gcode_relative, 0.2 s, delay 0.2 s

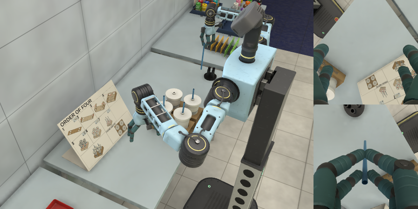R 418 -452 322, 1 -1 -100, -85 53 -1, 0, tips 18 -8 131, 19 6 130, -19 9 131, -19 -12 131. L 320 401 335, 0 0 -100, 64 77 0, 105, tips 18 60 131, 19 -60 131, -19 -60 131, -19 61 131. Base. Camera -219 1170 1325, 39 -64 -66, -85 -53 0

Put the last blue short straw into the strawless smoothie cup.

T1 G91 G1 X3.5 Y46.9 Z7.6
T2 G91 G1 X0.0 Y0.3 Z-0.1 A0.0 B0.0 C0.0 S104.4
